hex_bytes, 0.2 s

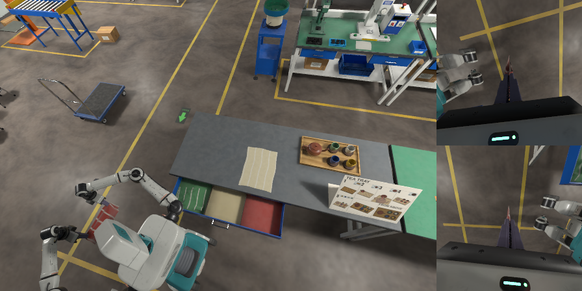R -867 1275 344, -1 100 -5, 93 0 -37, 3. L -946 1276 146, 2 100 5, -93 0 37, 3. Base. Camera 2284, -7 85 52, 100 8 0

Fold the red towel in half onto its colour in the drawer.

800800800800800800FF6800800800800800800FB67878038D0
